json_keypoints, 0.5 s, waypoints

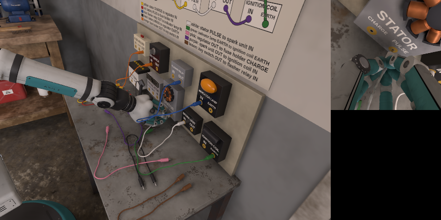R 675 -269 52, 76 -28 -58, -39 -92 -8, 5, tips 0 -11 147, 10 -3 148, 6 8 148, -6 9 148, -12 -4 147. Base. Camera 216 -711 553, 59 55 -59, 71 -70 5
{"arm": {"points": [583.7, -235.3, 122.0, 680.2, -256.9, 52.9, 670.2, -280.2, 50.9], "thumb": [0.0, -10.5, 147.1], "index": [9.8, -3.2, 147.6], "middle": [5.6, 8.5, 148.0], "ring": [-6.5, 9.5, 148.1], "little": [-11.8, -4.5, 147.3]}, "base": [0.0, 0.0, 0.000]}

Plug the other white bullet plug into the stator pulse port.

{"arm": {"points": [590.5, -239.3, 124.2, 685.1, -261.2, 53.1, 677.6, -279.6, 51.5], "thumb": [0.0, -0.3, 141.6], "index": [-5.1, 1.9, 138.6], "middle": [-3.0, -4.4, 139.1], "ring": [2.7, -3.7, 139.0], "little": [2.2, 1.0, 139.3]}, "base": [-0.1, 0.0, 0.000]}
